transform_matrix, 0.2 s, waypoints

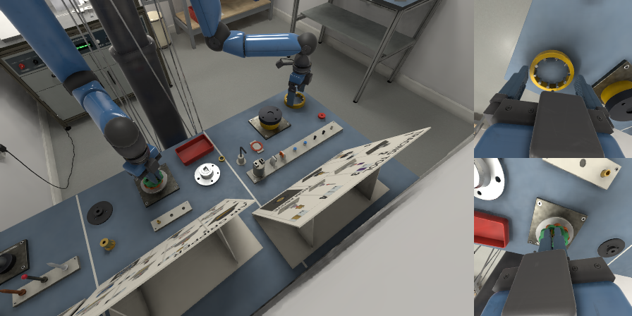R 397 -171 68, 0 0 -100, 48 -88 0, 8. L 351 492 38, 0 0 -100, 37 -93 0, 94. Base. Camera 862 -121 680, -50 28 -82, 56 83 -5
right matrix: 0.879 0.478 -0.004 0.397 0.478 -0.879 -0.003 -0.171 -0.005 0.000 -1.000 0.068; gripper: 0.008
left matrix: 0.930 0.368 0.001 0.351 0.368 -0.930 0.002 0.492 0.002 -0.002 -1.000 0.038; gripper: 0.094
base: 0.000 0.000 0.000

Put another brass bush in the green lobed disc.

right matrix: 0.879 0.478 -0.003 0.397 0.478 -0.879 -0.002 -0.171 -0.004 0.001 -1.000 0.065; gripper: 0.000
